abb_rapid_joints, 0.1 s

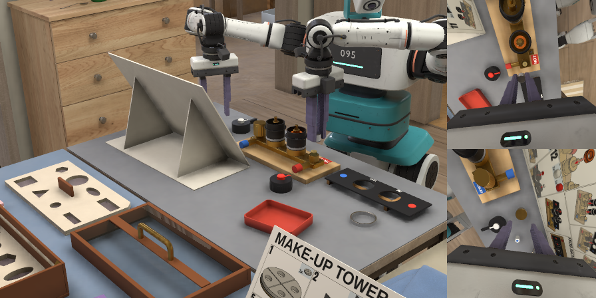R joints 111 57 -93 106 105 -101 1, 425 -273 79, 0 0 -100, 76 -65 0, 52. L joints 120 22 -104 83 118 -92 -51, 483 96 114, 0 0 -100, -95 31 0, 21. Torso joints 205. Base. Camera 1863 886 791, -72 -57 -41, -61 79 -3
T_ROB_R: MoveAbsJ [110.9,56.7,-92.6,106.5,105.3,-100.7,1.2], vmax, fine, tool0;
T_ROB_R: g_MoveTo 51.8;
T_ROB_L: MoveAbsJ [120.4,21.9,-104.5,82.6,118.0,-91.5,-50.6], vmax, fine, tool0;
T_ROB_L: g_MoveTo 20.8;
Set_torso [205.4];
Set_base [0.0,0.0,0.0];

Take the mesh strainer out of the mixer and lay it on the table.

T_ROB_R: MoveAbsJ [110.8,65.0,-93.2,111.7,104.0,-101.0,0.0], vmax, fine, tool0;
T_ROB_R: g_MoveTo 30.8;
T_ROB_L: MoveAbsJ [117.9,23.4,-106.6,76.7,115.6,-91.5,-58.1], vmax, fine, tool0;
T_ROB_L: g_MoveTo 15.6;
